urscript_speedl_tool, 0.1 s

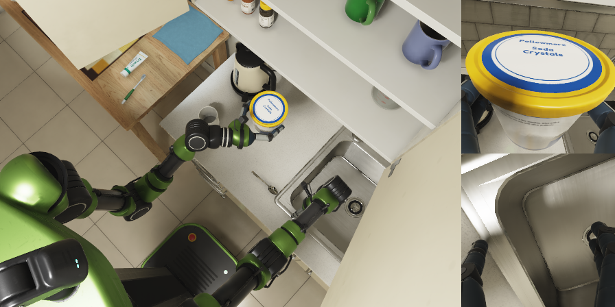R 219 1456 221, 2 100 9, 86 -6 51, 126, tips 0 -75 146, 12 74 147, -12 74 147. L 51 1086 449, 75 26 61, 63 0 -77, 96, tips 0 56 145, 12 -57 147, -12 -56 147. Camera 1489, -6 96 29, 100 6 0

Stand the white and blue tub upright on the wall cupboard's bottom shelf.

speedl(in_tool([0.000, 0.000, 0.000, 0.00, 0.00, 0.00]), a=5) # right
rq_move(0) # right
set_thumb([0.000, 0.000, 0.000]) # right
set_index([0.000, 0.000, 0.000]) # right
set_middle([0.000, 0.000, 0.000]) # right
speedl(in_tool([0.221, 0.010, -0.055, 0.00, 0.00, 0.00]), a=5) # left
rq_move(91) # left
set_thumb([0.000, 0.000, 0.000]) # left
set_index([0.000, 0.000, 0.000]) # left
set_middle([0.000, 0.000, 0.000]) # left
